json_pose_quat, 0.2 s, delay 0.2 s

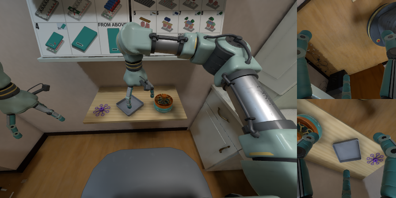R 461 33 199, 6 0 -100, 0 100 0, 121, tips 0 -69 149, 59 34 149, -59 34 149. L 378 452 150, 0 0 -100, 0 -100 0, 142, tips 0 82 147, 71 -41 147, -71 -41 147. Base. Head -3 44. Camera 107 -1 519, 72 -4 -70, -5 -100 0
{"right": {"position": [0.461, 0.033, 0.199], "rotation": [0.031, -0.001, 1.000, -0.001], "gripper": 0.121, "thumb": [0.000, -0.069, 0.149], "index": [0.059, 0.034, 0.149], "middle": [-0.059, 0.034, 0.149]}, "left": {"position": [0.378, 0.452, 0.150], "rotation": [0.001, 1.000, 0.000, -0.001], "gripper": 0.142, "thumb": [0.000, 0.082, 0.147], "index": [0.071, -0.041, 0.147], "middle": [-0.071, -0.041, 0.147]}, "base": [0.000, 0.000, 0.000], "head": [-0.049, 0.769]}

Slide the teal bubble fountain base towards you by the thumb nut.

{"right": {"position": [0.491, -0.035, 0.189], "rotation": [0.069, 0.000, 0.998, -0.002], "gripper": 0.105, "thumb": [0.000, -0.059, 0.147], "index": [0.051, 0.029, 0.147], "middle": [-0.051, 0.029, 0.147]}}
